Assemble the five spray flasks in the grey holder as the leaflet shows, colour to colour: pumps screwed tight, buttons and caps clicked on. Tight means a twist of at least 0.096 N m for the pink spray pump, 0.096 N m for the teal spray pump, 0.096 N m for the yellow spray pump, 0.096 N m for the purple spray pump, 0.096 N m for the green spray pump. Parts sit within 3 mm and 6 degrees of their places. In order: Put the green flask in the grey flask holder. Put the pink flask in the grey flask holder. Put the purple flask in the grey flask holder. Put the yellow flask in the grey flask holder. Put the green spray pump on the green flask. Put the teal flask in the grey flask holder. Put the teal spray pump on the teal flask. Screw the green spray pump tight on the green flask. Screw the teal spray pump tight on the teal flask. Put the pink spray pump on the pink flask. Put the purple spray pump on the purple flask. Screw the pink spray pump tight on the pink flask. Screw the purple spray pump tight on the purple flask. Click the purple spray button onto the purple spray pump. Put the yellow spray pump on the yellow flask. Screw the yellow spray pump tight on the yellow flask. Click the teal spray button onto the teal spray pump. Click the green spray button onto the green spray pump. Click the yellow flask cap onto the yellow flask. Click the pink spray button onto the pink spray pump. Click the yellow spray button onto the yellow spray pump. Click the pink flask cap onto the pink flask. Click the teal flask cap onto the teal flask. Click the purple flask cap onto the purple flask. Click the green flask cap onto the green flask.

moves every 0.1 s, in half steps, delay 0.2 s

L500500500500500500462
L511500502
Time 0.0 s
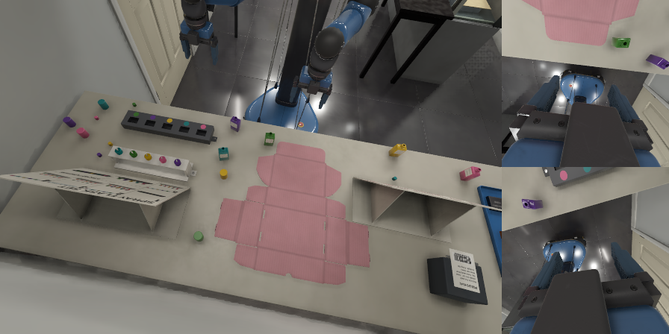C564 R463650431500600500403500525094e504616496 L558659391500600500403500526094e601609458

L530498506
L558498512
L586500516
L608500519
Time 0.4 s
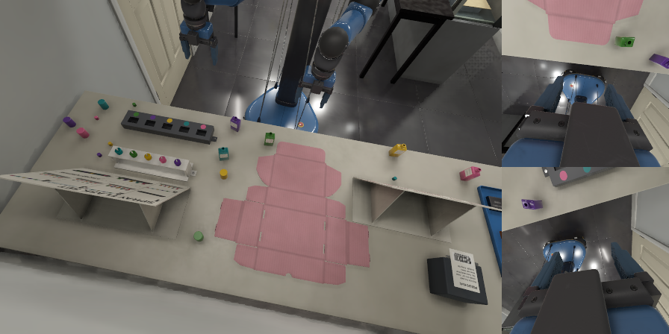C564 R463651431500600500403500525094e504616495 L565658392500600500403500526066e605612460

L617500519
L619500521
L619500521
L619500521
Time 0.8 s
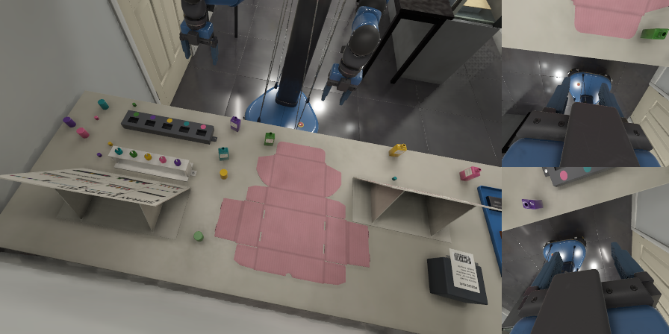C564 R463650431500600500403500525094e504616495 L590658396499600500403500526056e618619469

L619500521
L612500519
L602500519
L578500513
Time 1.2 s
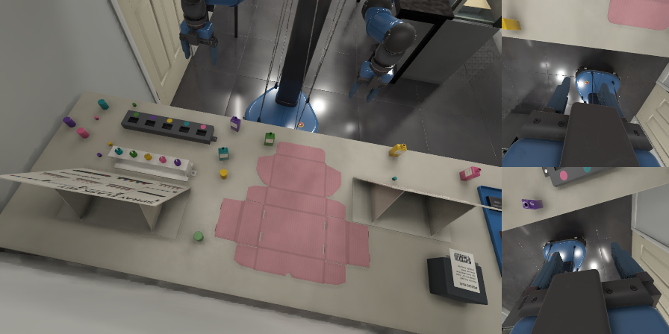C564 R463651431500600500403500525094e504616495 L615658400499600500403499526056e627622476

L550502508
L527500503
hold
hold
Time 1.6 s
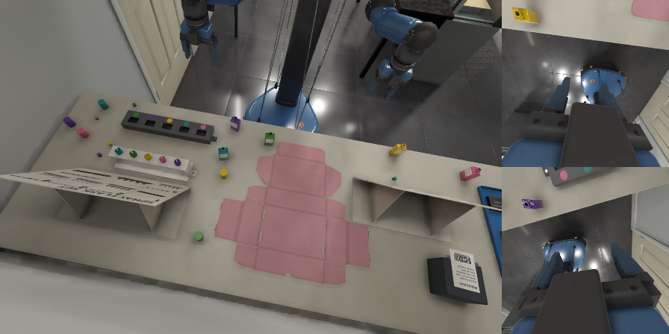C564 R463650431500600500403500525094e504616495 L628659402500600500403500526056e630623479

hold
hold
B501500500
B504501500
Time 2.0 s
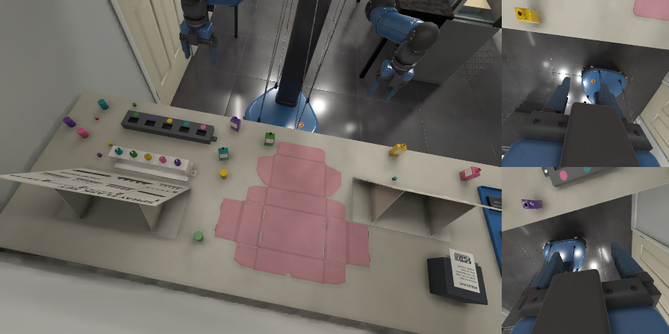C564 R463651431500600500403500525094e504616495 L628658402500600500403500526056e630623479

B507503501
B511504502
B515505502
B519506502
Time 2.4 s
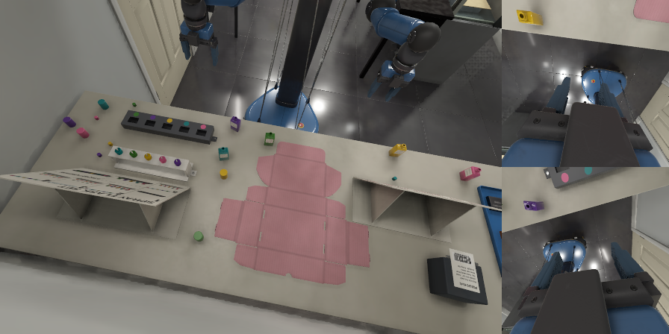C564 R464650428500600500403500525094e505616492 L628658400500600500403500525056e630623476

B521507502
B524508503
B527509503
B529509503
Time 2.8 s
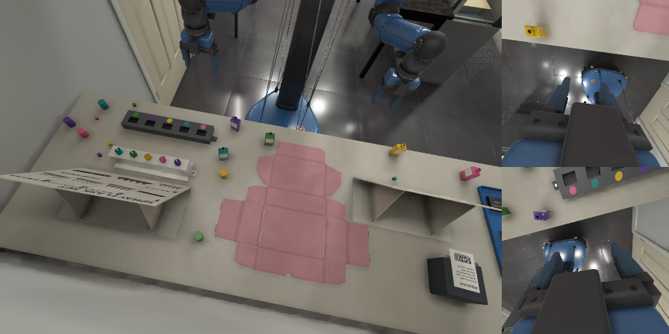C564 R465651417500600500403500524094e505616482 L630658390500600500403500525056e631623466

B531510504
B533511504
B535512504
B535512504
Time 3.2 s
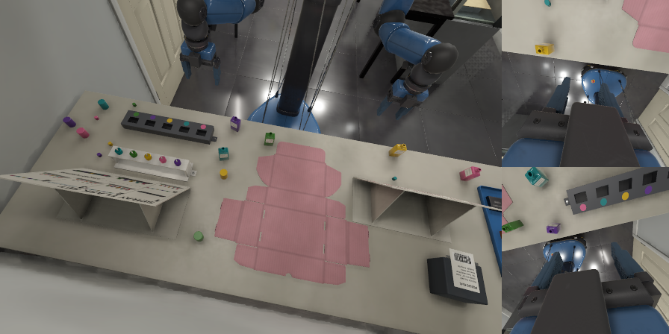C564 R467650402500600500403500523094e507616467 L632658376500600500403500524056e633623452

B536512504
B536511504
B536511504
B534512504
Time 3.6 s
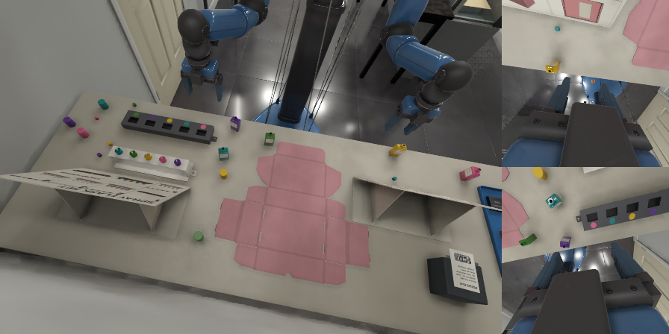C564 R470650384500600500402500522094e509616449 L635659360500600500403500522056e635623436

B533512504
B532511504
B531510504
R501498502 B529509503
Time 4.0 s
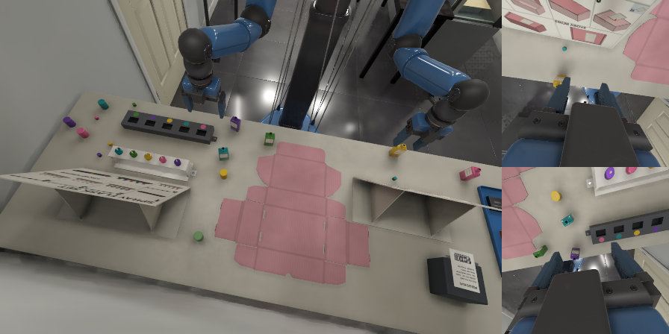C564 R473651367500600500402500521094e511616433 L639659345500600500402500521056e638623421

B526508503
B523508503
B520507502
B517505502
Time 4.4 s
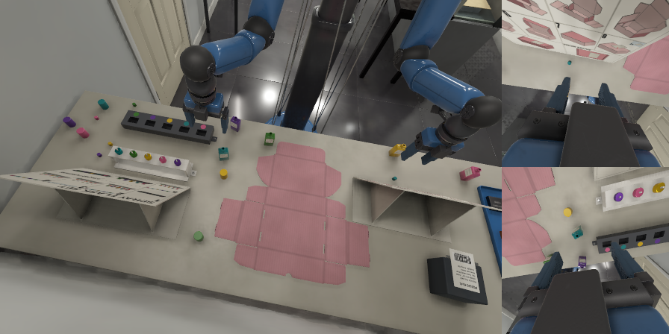C564 R475651353500600500402500520094e513616420 L641659333500600500402500520056e639623410

B514504502
B510503501
B507502501
hold
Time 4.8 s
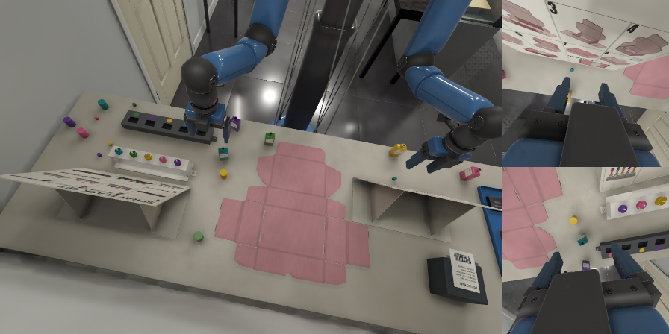C564 R477650346500600500402500520094e514616413 L643659327500600500402500520056e640623403

hold
hold
hold
hold
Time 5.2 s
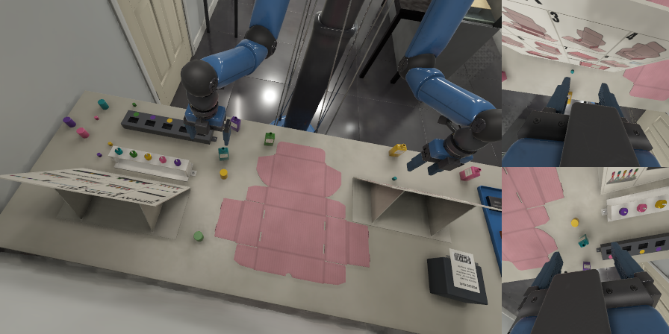C564 R477650345500600500402500519094e514616412 L643658326500600500402500520056e640623403

hold
R505520502500500500462 L516506502500492500500
R514540509 L535510508500482500500
R540548525500498500500 L561516513500472500500
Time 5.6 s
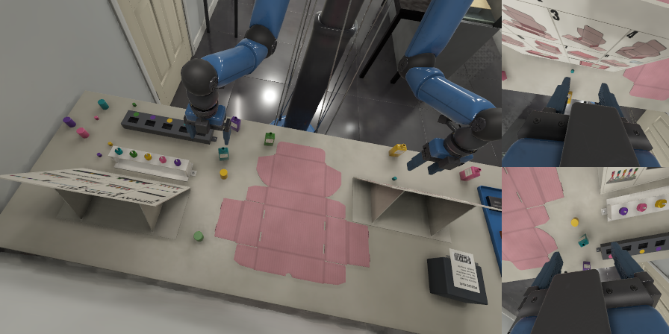C564 R477652346500600500402500519094e514617413 L644659326500600500401500517056e641623403

R568546543500496500500 L582522518500462500500
R587546554500494500500 L600528521500452500500
R596550560500494500500 L614532523500446500500
R598552561500494500500 L618534523500444500500
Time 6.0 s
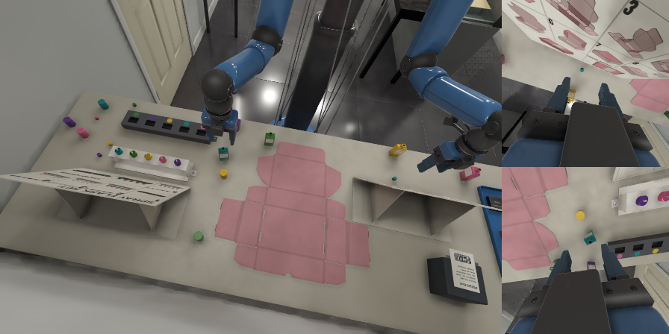C564 R488661352500600500402500517056e520621420 L658663329500600500400500494056e643624405

R598554561500494500500 L618534523499444498500
R596554560500494500500 L616532522499444498500
R593552558499492498500 L616532522499444498500
R587548554499494498500 L616532522501444497500
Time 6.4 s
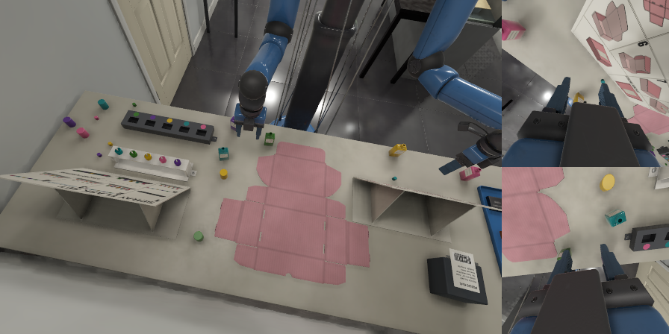C564 R512675367499600500401499512056e533626443 L687672335499600500414499449056e651623405

R576542548499496498500 L618532523501444497500
R555530532499496498500 L617532521499444498500
R533518519 L613532521499446498500
R514508509 L599528518499454498500
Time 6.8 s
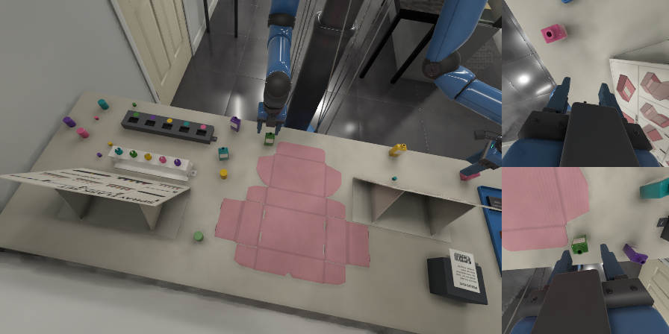C564 R529684377500600500400500508056e534626456 L712679339499600500443500418056e661620401

R503502503502500499500 L580520514499462498500
L557512510499472498500
L534508506501484497500
L514504503
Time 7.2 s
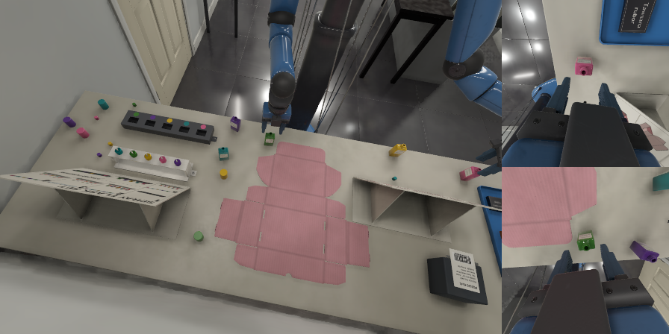C564 R531685378500600500400500508056e534626458 L730684343499600500470500405056e672615397

L504500500500498500500
hold
hold
hold
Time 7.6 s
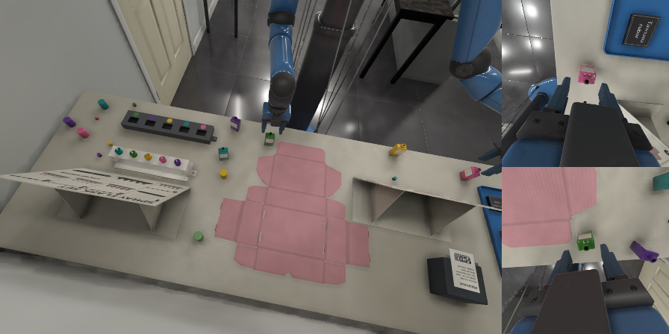C564 R530685378500600500400500508056e534626458 L732685343500600500473500404056e674614396

R499516498 L500518496500496500500
R497536497500502500500 L502538493500492500500
R497548497 L500548496
R499550498 L501548497
R500542500 L500538500
